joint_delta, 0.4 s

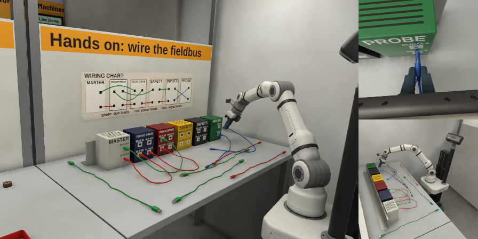R joints 38 37 73 20 47 -43, 663 -400 100, 47 -5 -88, -9 -100 0, 11. Torso joints 382. Base. Camera -142 1169 510, 59 -78 -21, -79 -61 6

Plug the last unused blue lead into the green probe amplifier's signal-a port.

R498506489499501505489 B500500500
